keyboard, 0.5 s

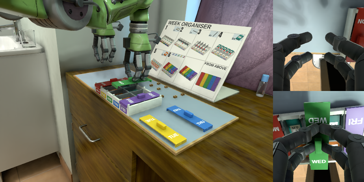R 10 219 653, 1 100 0, 54 0 -84, 0, tips 18 -5 146, 18 8 146, -18 12 146, -18 -13 146. L -126 195 797, 0 100 -1, 60 -1 -80, 19, tips 18 18 147, 18 -18 147, -18 -18 147, -18 18 147. Base. Camera 309, 2 39 92, 100 -4 0

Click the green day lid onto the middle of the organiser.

R> a8 f3 w3 q3 index 0 1 0
